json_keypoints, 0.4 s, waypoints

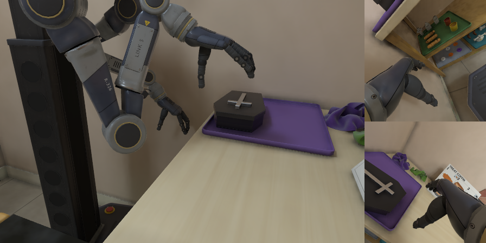R 416 -73 965, 29 0 -96, 96 0 29, 96, tips 15 -13 122, 21 107 124, 4 107 124, -12 108 121, -28 105 102. L 208 260 662, 0 0 -100, -100 9 0, 96, tips 15 12 123, 21 -106 124, 4 -106 125, -13 -107 122, -28 -104 102. Base. Camera 423 -705 1102, -16 91 -38, 98 18 2
{"right": {"points": [380.4, -73.1, 1079.7, 360.3, -72.8, 947.9, 471.1, -72.5, 982.1], "thumb": [14.7, -13.1, 122.2], "index": [20.8, 107.2, 123.5], "middle": [3.6, 107.5, 124.3], "ring": [-12.5, 107.8, 121.0], "little": [-28.2, 105.1, 101.8]}, "left": {"points": [208.8, 260.0, 782.5, 150.7, 264.9, 662.7, 266.2, 255.0, 662.3], "thumb": [15.0, 12.0, 123.1], "index": [21.1, -105.7, 124.2], "middle": [4.0, -106.2, 125.3], "ring": [-12.6, -106.9, 121.6], "little": [-28.2, -104.4, 102.2]}, "base": [0.0, 0.0, 0.000]}

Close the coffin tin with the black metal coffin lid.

{"right": {"points": [361.0, -121.8, 1084.2, 346.3, -123.6, 951.7, 455.5, -116.6, 990.3], "thumb": [14.9, -13.7, 121.9], "index": [20.7, 107.0, 123.2], "middle": [3.6, 107.6, 124.3], "ring": [-12.4, 108.0, 120.9], "little": [-27.9, 105.0, 101.5]}, "left": {"points": [208.2, 261.2, 782.4, 150.8, 265.1, 662.2, 266.5, 256.3, 662.6]}, "base": [0.2, -0.1, 0.000]}
